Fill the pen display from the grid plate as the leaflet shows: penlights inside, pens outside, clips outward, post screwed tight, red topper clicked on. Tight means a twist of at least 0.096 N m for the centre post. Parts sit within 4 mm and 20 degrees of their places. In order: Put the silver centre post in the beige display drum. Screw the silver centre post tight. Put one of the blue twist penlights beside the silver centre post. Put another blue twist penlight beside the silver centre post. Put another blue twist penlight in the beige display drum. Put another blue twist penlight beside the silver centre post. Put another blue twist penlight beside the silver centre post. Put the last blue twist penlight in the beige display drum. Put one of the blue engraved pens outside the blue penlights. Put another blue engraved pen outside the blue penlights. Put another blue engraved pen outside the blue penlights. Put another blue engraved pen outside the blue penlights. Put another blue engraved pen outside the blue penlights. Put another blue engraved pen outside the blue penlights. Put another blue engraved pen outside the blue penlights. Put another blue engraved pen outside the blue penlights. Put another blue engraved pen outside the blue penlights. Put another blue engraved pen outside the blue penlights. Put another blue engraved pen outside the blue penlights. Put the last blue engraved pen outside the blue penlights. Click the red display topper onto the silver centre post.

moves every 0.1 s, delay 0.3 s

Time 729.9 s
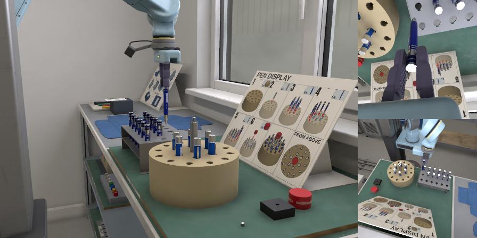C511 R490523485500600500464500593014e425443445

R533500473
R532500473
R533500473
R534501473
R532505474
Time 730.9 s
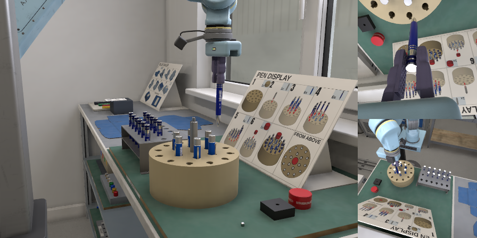C511 R523521457500600500464500593014e447449438

hold
hold
R500500500
hold
R501502501500499500500
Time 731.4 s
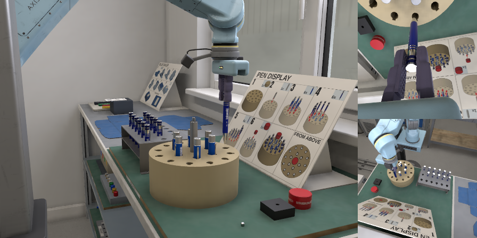C511 R526530455500600500464500593014e451452439

R501505501
R501506501
R500506500
R500505500
R500505500
R500506500
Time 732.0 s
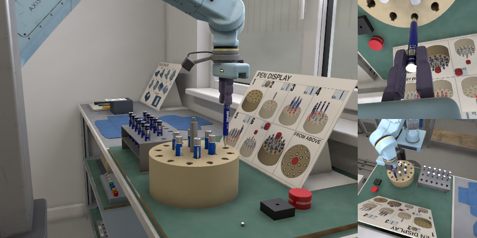C511 R527532455500600500463500593014e452452440

R500506500
R500506500
R500505500
R500506500
R500506500
